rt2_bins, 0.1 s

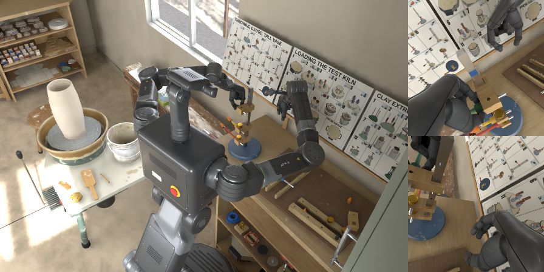R 573 -50 282, -8 -7 -99, 70 70 -10, 33, tips 15 23 125, 24 71 126, 7 71 126, -10 40 66, -21 39 59. L 483 138 283, -5 -21 -98, -96 26 0, 7, tips 15 -31 124, 15 -62 125, 7 -45 63, -10 -43 56, -22 -42 50. Base. Camera -604 -685 1315, 53 51 -67, 69 -72 0

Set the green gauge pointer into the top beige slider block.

0 124 115 116 132 123 117 173 128 128 127 128 128 128 128 128 127 128 128 128 128 128 128 128 129 131 128 128 128 229 128 128 128 128 128 128 128 128 128 128 128 128 128 128 128 128 128 128
